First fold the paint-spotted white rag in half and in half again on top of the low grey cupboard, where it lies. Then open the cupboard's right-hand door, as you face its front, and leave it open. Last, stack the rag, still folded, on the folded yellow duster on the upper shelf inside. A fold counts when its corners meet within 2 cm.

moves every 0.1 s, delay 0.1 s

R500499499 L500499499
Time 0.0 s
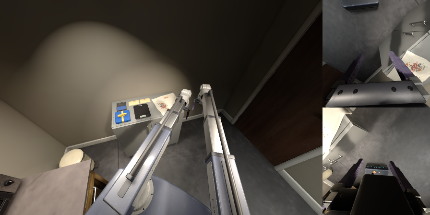C544 R582677419500600500589500455080e578615394 L544677401500600500411500546080e532615379

R505499493500501500500 L496499506503504502500
R514499483500503500500 L491498516506511506500
R524499470500504500500 L485496528510520512500
R531499460500506500500 L480492536513526516500
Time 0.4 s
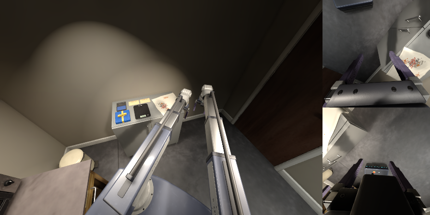C544 R588677413500600500588500452080e583614388 L540677407492599508419489557080e534614380

R534499451500507500500 L477487543514531520500
R536499445500508500500 L476482547514534524500
R535499441500508500500 L479476548513535527500
R534499440500509500500 L481471546511534529500
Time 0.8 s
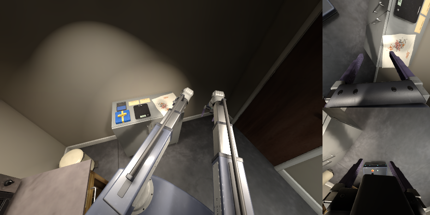C544 R600677395500600500583500444080e592615374 L532672423474592530453461579080e536615382

R531498438500509500500 L484467544509533532500
R528499437500509500500 L488463542507532534500
R524499436500509499500 L492460540506531535500
R522499434499509499500 L495457538505529536500
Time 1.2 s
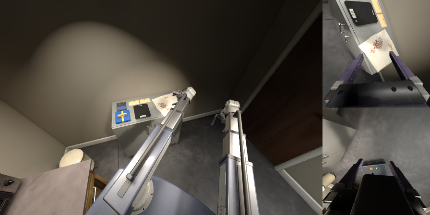C544 R614677367500600501574501433080e604615344 L526658443455568558522446581080e541615385

R518498433499509500500 L499455535503527538500
R515499432499509500500 L503454532502525539500
R512499432500510500500 L506456528502522538500
R508499432500510499500 L507459522502518535500
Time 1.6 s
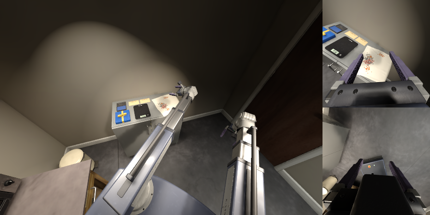C544 R621677340500600500565501424080e608615318 L526641456450542576571470564080e545615387

R504499436499510500500 L508465517501514530500
R501499441499509500500 L509471514501511525500
R499499452499507500500 L507480509501507517500
R497499459500506499500 L503489504
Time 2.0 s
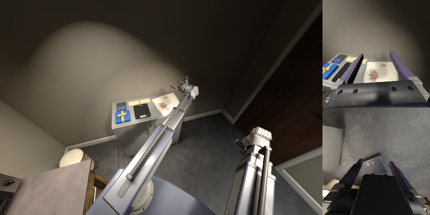C544 R623677316500600500555501416080e607615297 L529630462451524584586499551080e547615388

R497499473
R498499487499502500500
R500499497 L499499500500500500500
hold
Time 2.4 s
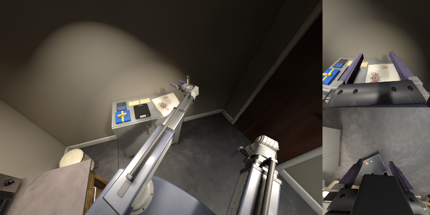C544 R622677309500600500551500414080e606615291 L529629463451523584586500550080e547615388

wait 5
L499499499
R499501500 L499501499
R499505500e499506499 L499505499e499506499
R500510499e499511499 L500510500e499511500
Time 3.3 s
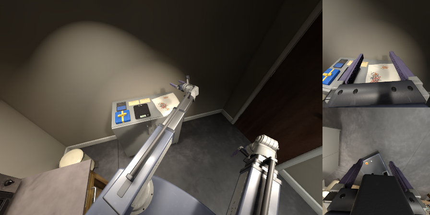C544 R621678309500600500550500413080e604616290 L531630463452523585587500549080e547616388

R500515499e500516499 L500514500e500516500
R500519500e499520499 L500519500e500520500
R500523500e499522499 L500523500e499522500
R500527500e499524499 L500526500e499524500
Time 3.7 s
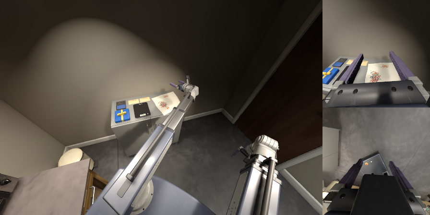C545 R619680308500600500550500413080e602617290 L529631463453523585587500549080e545617388

R499530500e499524499 L499530500e499524500
R499530500e499524499 L499528499e499524500
R500529500e499523499 L499525499e499523499
R500529499e500523499 L500525499e500523499
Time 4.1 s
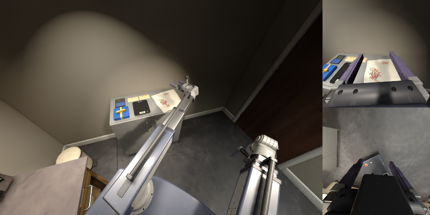C545 R617683313500600500550500413080e600621295 L527635468453524585587500549080e543621393

R500529499e499523499 L500525500e500523500
R499529500e499524499 L500525500e500524500
R500528500e500523499 L500524500e499523500
R500529500e500523499 L500524500e499523500
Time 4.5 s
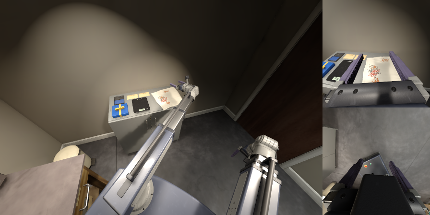C545 R620680309500600500550500414080e604617290 L529632463452524584587500549080e546617389

R500529500e500523499 L500525500e499523500
R499529500e499524499 L500525499e499524500
R499529500e499524499 L499525499e499524499
R500529499e499523499 L499525499e499523500
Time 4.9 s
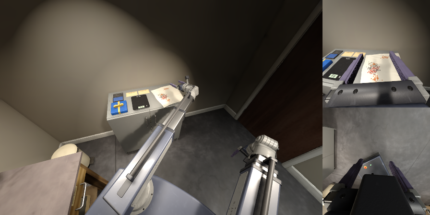C544 R620682309500600500550500413080e603620290 L530634463453524585587500549080e546620389

R500529500e500523499 L500525500e499523500
R500530500e500524499 L500526500e500524500
R500530500e499524499 L500526500e500524500
R500529499e499524499 L499525500e499524500
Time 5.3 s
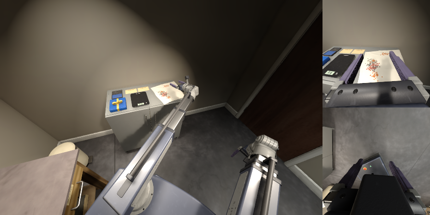C545 R619680310500600500549500413080e602617292 L530632466453524585588500548080e546617391

R500529500e499524499 L500525500e499524500
R499530500e499524499 L500525500e499524500
R499529500e499524499 L500525499e499524499
R500529499e499523499 L500525499e499523499
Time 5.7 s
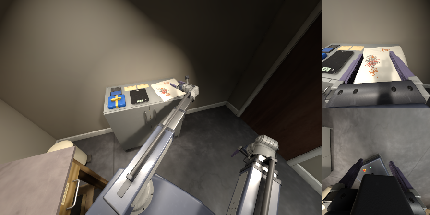C545 R620680310500600500550500413080e603617292 L530633465453524585587500549080e546617390

R500529500e500523499 L500525500e499523500
R500530500e500524499 L500526500e499524500
R500528500e499524499 L499524500e499524500
R500524500e499523499 L499520500e499523499
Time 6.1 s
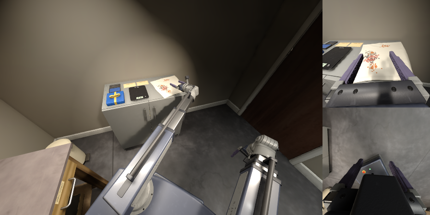C545 R618683309500600500550500413080e601620291 L528635464453524585587500549080e544620389

R500520500e499521499 L500516500e500521499
R499513500e499514499 L500511500e500514499
R499506499e499507499 L500505499e499507499
hold
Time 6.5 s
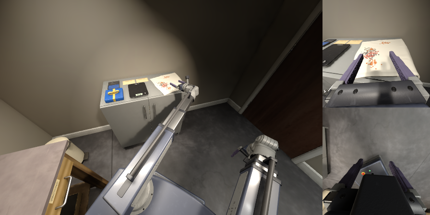C544 R623678312500600500551500414080e607615293 L532629466452522585587500550080e549615391

R500499500
hold
hold
hold
L490500511
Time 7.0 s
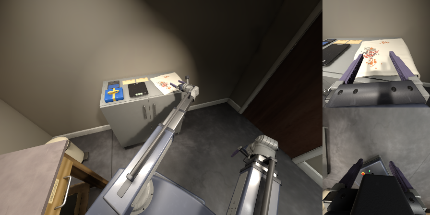C544 R623677312500600500551500414080e607614294 L532628466452522585587500550080e549614391

L480502523499499499500
L470506535497498498500
L466511540495498497500
L465520543491499495500
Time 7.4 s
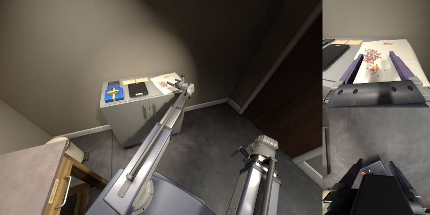C544 R623677312500600500551500414080e607614294 L523630476451525583586500551080e544614399

L469527538488499493500
L478529527487499492500
L489525514489500493500
L497515505493500496500
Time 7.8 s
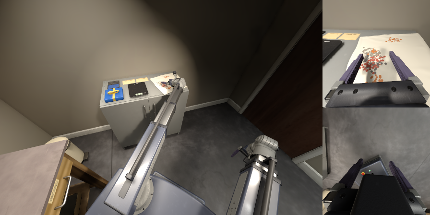C544 R623677312500600500551500414080e607614293 L512641489453542577585500552080e533614416

L499506501497500498500
hold
hold
hold
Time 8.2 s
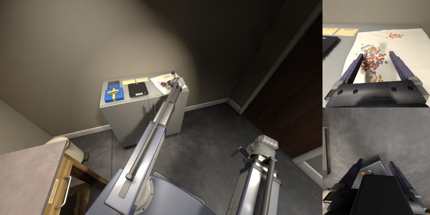C544 R623677312500600500551500414080e607614294 L512644490454547575585500552080e532614419

L499500500499500500500
L499502500
L500503500498500499500
L500504499498500498500
L500504499498500498500
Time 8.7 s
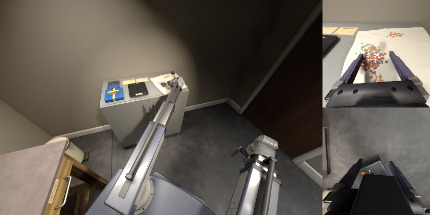C544 R623677312500600500551500414080e607614294 L512645490455549574585500552080e531614420

L499504500498500499500
L500504500497500499500
L500504500498500499500
L500504500498500498500
